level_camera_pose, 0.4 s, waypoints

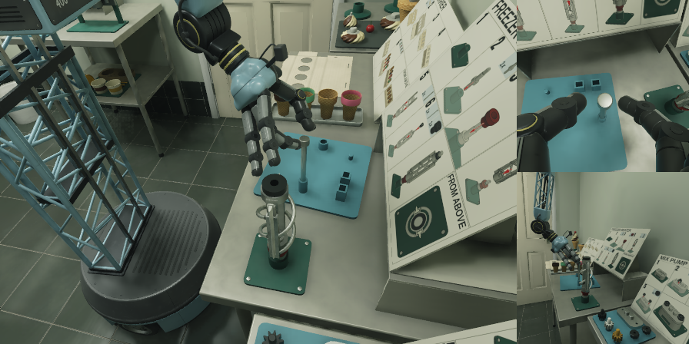R 51 408 519, 63 68 -37, -51 0 -86, 40, tips 0 -33 176, 30 124 157, 0 30 178, -30 123 158. Camera 588, -6 71 71, 100 8 0
R513602380563568463449500414040t500500500i500500500m500500500r500500500

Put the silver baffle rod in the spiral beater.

R514604379563568463449500414040r500503497
